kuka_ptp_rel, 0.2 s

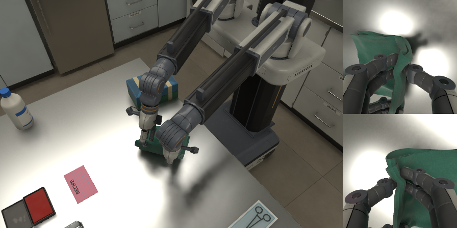R joints -29 89 262 0 -72 171, 710 197 936, 25 14 -96, -75 -59 -29, 0, tips 0 -7 144, 12 7 145, -12 8 145. L joints 16 88 259 12 -106 -156, 649 285 935, -23 -27 -93, 74 57 -35, 0, tips 0 7 143, 12 -7 145, -12 -8 145. Torso joints 675. Camera 963 734 1810, -36 -53 -77, -82 57 0

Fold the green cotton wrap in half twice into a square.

R: PTP_REL {A1 0.02, A2 -0.67, A3 3.2, A4 0.26, A5 1.23, A6 -0.05}
L: PTP_REL {A1 0.11, A2 -0.75, A3 0.5, A4 0.03, A5 1.28, A6 -0.43}
